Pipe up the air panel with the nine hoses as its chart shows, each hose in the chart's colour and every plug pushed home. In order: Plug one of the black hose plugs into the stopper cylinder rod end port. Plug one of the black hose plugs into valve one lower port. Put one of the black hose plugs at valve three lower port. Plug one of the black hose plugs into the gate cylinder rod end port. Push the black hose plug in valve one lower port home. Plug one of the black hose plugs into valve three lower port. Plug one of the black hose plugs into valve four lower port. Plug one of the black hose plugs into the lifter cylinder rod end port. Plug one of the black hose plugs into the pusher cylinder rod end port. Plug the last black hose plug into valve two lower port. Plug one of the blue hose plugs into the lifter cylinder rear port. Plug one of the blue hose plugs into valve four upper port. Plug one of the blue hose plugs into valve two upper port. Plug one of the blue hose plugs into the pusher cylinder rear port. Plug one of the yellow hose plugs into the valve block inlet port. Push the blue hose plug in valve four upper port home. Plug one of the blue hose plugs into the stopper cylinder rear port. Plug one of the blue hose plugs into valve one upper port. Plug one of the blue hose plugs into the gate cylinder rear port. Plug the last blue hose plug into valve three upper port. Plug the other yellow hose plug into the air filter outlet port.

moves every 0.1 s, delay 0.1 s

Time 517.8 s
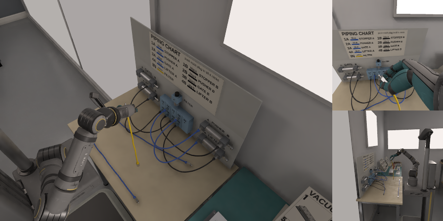C549 R463664397482571568598504522008t513529604i519550605m504550604e411685312

R513505471499510501500
R513504471499510501500e488507494
R513504470499511501500
R513504471500511501500
R513504471500511501500
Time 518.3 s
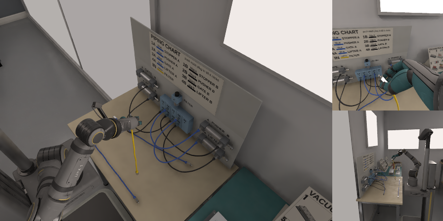C549 R468666386490572569599505509008t513529604i519550605m504550604e407687310

R513505472500510500500t501523490
R512505473499510500500
R511504476499509500500
R509503479499507501500
R507502485500505501500
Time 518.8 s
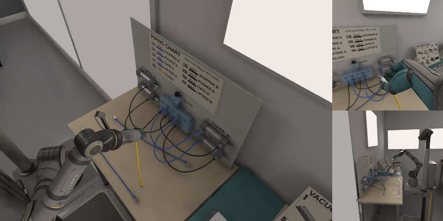C549 R473668375500572570600505495008t512529604i519550605m504550605e402689308

R505502490500504501500
hold
R502500498
hold
hold
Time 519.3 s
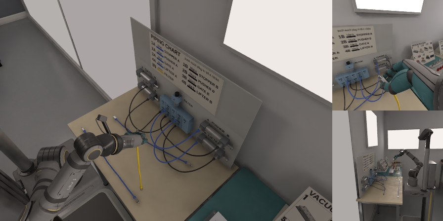C549 R475669372502571570599506491008t512529604i519549605m504550605e400689308

hold
hold
Rt503523490
R501500502
hold
